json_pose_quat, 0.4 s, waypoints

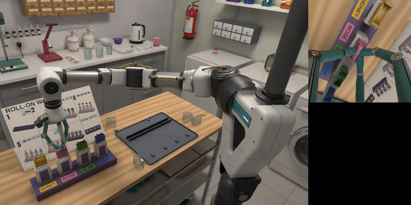R 661 -232 167, 2 0 -100, 54 -84 0, 4, tips 0 -13 199, 5 4 199, -4 3 199. Base. Camera 395 517 811, -13 -86 -49, -99 11 6
{"arm": {"position": [0.661, -0.232, 0.167], "rotation": [0.000, -0.959, -0.284, -0.008], "gripper": 0.004, "thumb": [0.000, -0.013, 0.199], "index": [0.005, 0.004, 0.199], "middle": [-0.004, 0.003, 0.199]}, "base": [0.000, 0.000, 0.000]}

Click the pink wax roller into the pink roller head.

{"arm": {"position": [0.661, -0.233, 0.163], "gripper": 0.000, "thumb": [0.000, -0.003, 0.196], "index": [-0.007, -0.003, 0.195], "middle": [0.008, -0.005, 0.194]}}
